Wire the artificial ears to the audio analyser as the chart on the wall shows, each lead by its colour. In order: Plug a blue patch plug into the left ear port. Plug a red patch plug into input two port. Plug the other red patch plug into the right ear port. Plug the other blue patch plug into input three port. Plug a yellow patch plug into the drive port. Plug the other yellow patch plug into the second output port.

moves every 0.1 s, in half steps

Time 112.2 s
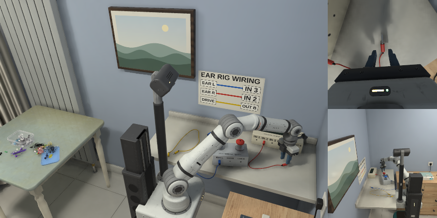C532 R657782540499600501530501404034e570699518

R500516500
R500522500
R501526498498502499500
R501524498
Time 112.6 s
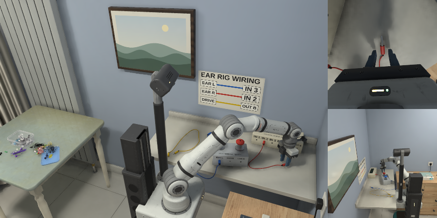C532 R657786540500600501528501404034e571700518

R500518500
R500514500
R500512500500502500500
hold
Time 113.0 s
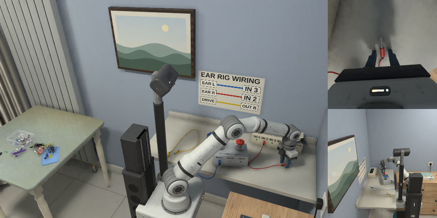C532 R658790540500600500527500404034e572701518

R500502500
hold
hold
R500500500500500500466
hold
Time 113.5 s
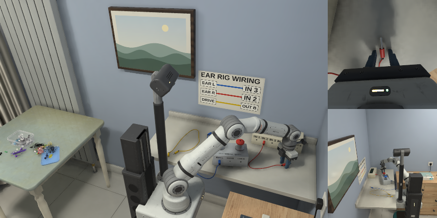C532 R658790540500600500527500404034e572701518

hold
hold
hold
hold
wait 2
